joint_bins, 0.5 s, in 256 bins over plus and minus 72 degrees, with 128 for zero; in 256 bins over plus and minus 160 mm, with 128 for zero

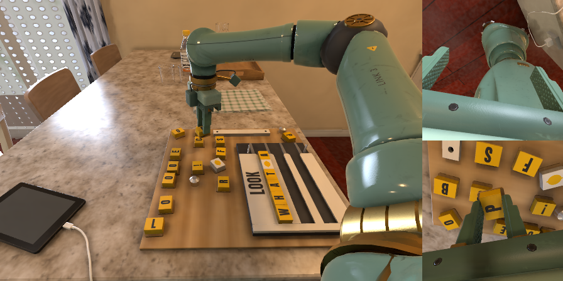R joints -44 124 49 87 139 -97 -21, 527 -406 88, 1 1 -100, -95 31 -1, 26. L joints 148 46 -86 114 -96 139 -156, 320 189 315, 0 0 -100, 0 -100 0, 110. Torso joints 276. Base. Head -45 36. Camera 154 -62 406, 57 -57 -59, -71 -71 0

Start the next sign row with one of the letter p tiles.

145 78 135 152 122 88 57 0 128 128 128 128 128 128 128 255 128 128 128 128 128 128
